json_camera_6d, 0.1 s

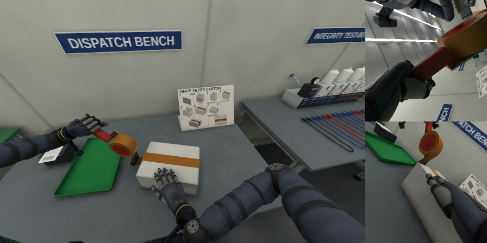R -66 317 524, -21 47 86, -48 -81 33, 30, tips 55 104 74, 27 143 97, 4 154 102, -18 145 97, -40 123 85. L -346 -14 542, 62 -61 49, -68 -11 72, 0, tips 36 -60 104, 19 -34 73, 5 -34 71, -9 -30 67, -20 -30 65. Base. Head 7 41. Camera 1415, 0 -75 -66
{"right": {"position": [-0.066, 0.317, 0.524], "rotation": [-0.850, 0.349, -0.394, -0.485, -0.812, 0.326], "gripper": 0.030, "thumb": [0.055, 0.104, 0.074], "index": [0.027, 0.143, 0.097], "middle": [0.004, 0.154, 0.102], "ring": [-0.018, 0.145, 0.097], "little": [-0.040, 0.123, 0.085]}, "left": {"position": [-0.346, -0.014, 0.542], "rotation": [0.383, 0.788, 0.482, -0.681, -0.112, 0.724], "gripper": 0.000, "thumb": [0.036, -0.060, 0.104], "index": [0.019, -0.034, 0.073], "middle": [0.005, -0.034, 0.071], "ring": [-0.009, -0.030, 0.067], "little": [-0.020, -0.030, 0.065]}, "base": [0.000, 0.000, 0.000], "head": [0.120, 0.719]}

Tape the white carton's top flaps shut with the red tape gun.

{"right": {"position": [-0.064, 0.326, 0.529], "rotation": [-0.850, 0.349, -0.395, -0.496, -0.782, 0.377], "gripper": 0.015, "thumb": [0.055, 0.104, 0.074], "index": [0.027, 0.137, 0.103], "middle": [0.005, 0.140, 0.114], "ring": [-0.017, 0.140, 0.103], "little": [-0.040, 0.123, 0.085]}, "left": {"position": [-0.356, 0.000, 0.558], "rotation": [0.507, 0.754, 0.418, -0.627, -0.011, 0.779], "gripper": 0.000, "thumb": [0.034, -0.063, 0.103], "index": [0.020, -0.045, 0.056], "middle": [0.004, -0.043, 0.057], "ring": [-0.012, -0.042, 0.049], "little": [-0.023, -0.041, 0.046]}, "base": [0.000, 0.000, 0.000], "head": [0.120, 0.719]}
